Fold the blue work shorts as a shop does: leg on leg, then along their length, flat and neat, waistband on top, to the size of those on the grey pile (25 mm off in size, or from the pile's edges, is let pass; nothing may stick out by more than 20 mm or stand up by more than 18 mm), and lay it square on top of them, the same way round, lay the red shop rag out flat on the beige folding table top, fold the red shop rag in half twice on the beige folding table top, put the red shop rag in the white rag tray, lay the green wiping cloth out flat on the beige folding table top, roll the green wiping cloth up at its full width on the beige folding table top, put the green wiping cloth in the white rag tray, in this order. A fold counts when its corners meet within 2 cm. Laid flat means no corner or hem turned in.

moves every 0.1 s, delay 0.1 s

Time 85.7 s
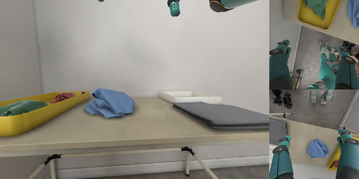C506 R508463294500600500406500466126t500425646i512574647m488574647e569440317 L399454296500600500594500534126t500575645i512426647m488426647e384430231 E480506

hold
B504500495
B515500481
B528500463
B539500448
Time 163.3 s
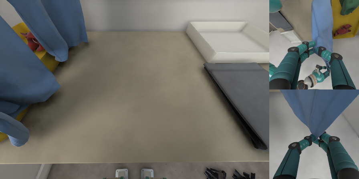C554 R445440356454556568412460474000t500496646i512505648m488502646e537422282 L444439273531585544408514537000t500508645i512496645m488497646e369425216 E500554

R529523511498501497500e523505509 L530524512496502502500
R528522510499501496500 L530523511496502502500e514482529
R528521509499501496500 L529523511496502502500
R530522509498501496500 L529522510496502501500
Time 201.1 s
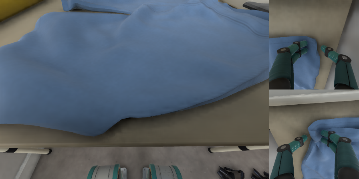C554 R553517372500600500500500400036t500473645i512526646m488526646e590464308 L453517384500600500499500600036t500527645i512474646m488474647e430456313 E500554

hold
Rm500495500 Lt500495500i500504500
Rt500505500i500496500m500496500 Lt500495500i500504500m500505500
Rt500504500m500496500 Lt500495500i500504500
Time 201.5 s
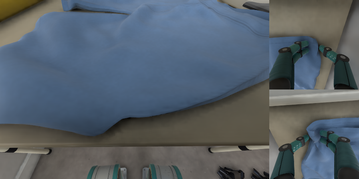C554 R553517372500600499500499400028t500477645i512523646m488523646e590464308 L453517384500600500499500600027t500522645i512478646m488478646e430456313 E500554

Rt500504500i500497500m500496500 L500502501t500495500i500504500m500504500
Rt500504500i500497500m500496500 Lt500495500i500504500m500504500
Rt500504500i500497500m500496500 L500502501t500495500i500504500m500504500
Rt500504500i500497501m500496500 L500503501t500495500i500504500m500504500
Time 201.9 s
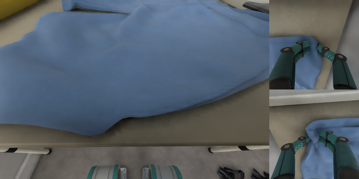C554 R553517372500600500500500400020t500482645i512520646m488519646e590464308 L453517384500600500499500600017t500517645i512482646m488482646e430456313 E500554

Rt500504500i500497501m500496500 Lt500495500i500504500m500504500
Rt500504500i500496500m500496500 Lt500495500i500504500
R500503501t500504500i500496500m500495500 Lt500495500i500504500m500503501
Rt500504500i500495500m500495500 Lt500494500i500504501m500503501
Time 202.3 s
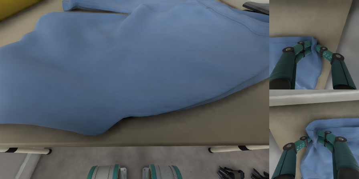C554 R553517372500600500500500400013t500487645i512517646m488516646e590464308 L453517384500600500499500600009t500512646i512486646m488486646e431456313 E500554

Rt500505500m500495500 Lt500494499i500504500m500504500
Ri500496500m500495500 Lt500493499i500505500m500505500
Rt500505500i500496500m500495500 Lt500498499i500506500m500506500
Rt500505500i500496500m500495500 Li500506500m500501500
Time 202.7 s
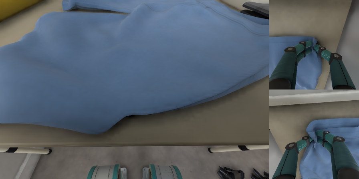C554 R553517372500600500500500400004t500491645i512512646m488512647e590464308 L453517384500600500499500600004t500509646i512489647m488487647e431456313 E500554

Rt500505500i500496500m500495500 Li500506499
Rt500505500i500495500m500494500 L500503501i500507499
R501503501t500506499m500499499 Li500507499
R501503501t500502499i500494500m500499499
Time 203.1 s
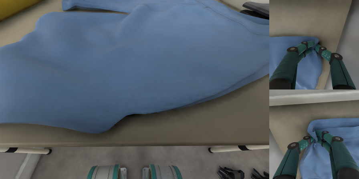C554 R553517372499600500500500400000t500494647i512510647m488510648e590464308 L453517384500600500499500600003t500510646i512494647m488487647e431456313 E500554

R501503501i500493500 Lt500494497i500504498m500504498
Rt500512494i500491496m500490496 Lt500483492i500512494m500512495
Rt500523487i500484491m500482492 Lt500473484i500519489m500520491
R500503501t500531479i500477486m500475487 Lt500471481i500522487m500522489
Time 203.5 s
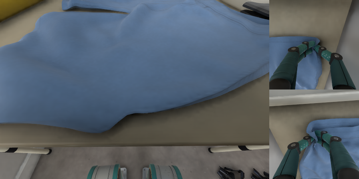C554 R553517372500600500500500400000t500495646i512508647m488510647e590464308 L453517384500600500499500600000t500508645i512496647m488491645e431456313 E500554

Rt500530480i500477487 L500502500t500473482m500517491
Ri500478488m500476488 Lt500473483m500516492
Rt500528481
L500503501
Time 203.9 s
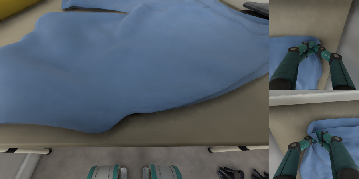C554 R553517372500600500500500400000t500497645i512508646m488509646e590464308 L453517384500600500499500600000t500506645i512496646m488494644e430456313 E500554

hold
hold
R501500501 L499500500
R501497501 L499497500
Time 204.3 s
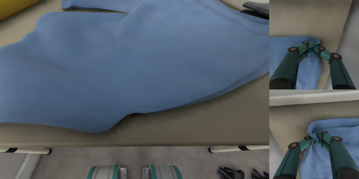C554 R553517372500600500500500400000t500497645i512508646m488509646e590464308 L453517384500600500499500600000t500506645i512496646m488494644e431456313 E500554

R501493501 L499493499
R501491500501500500500 L499489498
R502489500 L498488498500499500500
R502489501 L498487498
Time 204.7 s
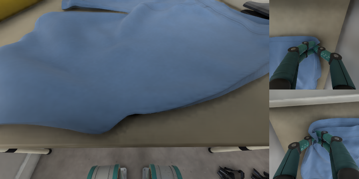C554 R553514372500600500500500400000t500497645i512508646m488509646e590463308 L453514383500600500499500600000t500506645i512496646m488494644e429454312 E500554

R502488501 L499486498
R502488501 L498486498
R502488501 L498487498
R502490501 L498488499
